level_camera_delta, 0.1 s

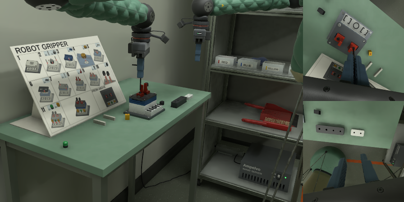R 205 233 1306, 0 100 0, 17 0 99, 30. L -30 269 1115, 0 100 0, -15 0 -99, 3. Base. Camera 1224, 1 32 95, 100 -4 0

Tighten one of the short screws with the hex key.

R500500500 L500500500499446501497 B500500500
